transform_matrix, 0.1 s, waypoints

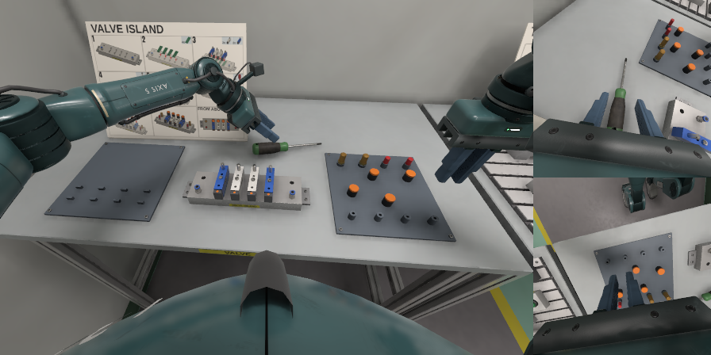R 363 -305 152, 0 1 -100, 7 100 1, 15. L 597 -13 67, 11 -67 -73, -99 -17 1, 47. Base. Head 0 48. Camera 108 0 427, 67 0 -74, 0 -100 0
right matrix: -0.997 0.072 -0.003 0.363 0.072 0.997 0.006 -0.305 0.003 0.006 -1.000 0.152; gripper: 0.015
left matrix: 0.129 -0.985 0.113 0.597 -0.720 -0.172 -0.672 -0.013 0.682 0.006 -0.732 0.067; gripper: 0.047
base: 0.000 0.000 0.000
head: 0.000 0.838

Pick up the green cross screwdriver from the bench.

right matrix: -0.998 0.064 -0.004 0.364 0.064 0.998 0.005 -0.304 0.005 0.005 -1.000 0.152
left matrix: 0.122 -0.987 0.104 0.597 -0.728 -0.160 -0.666 -0.013 0.674 0.005 -0.738 0.067
head: -0.006 0.835
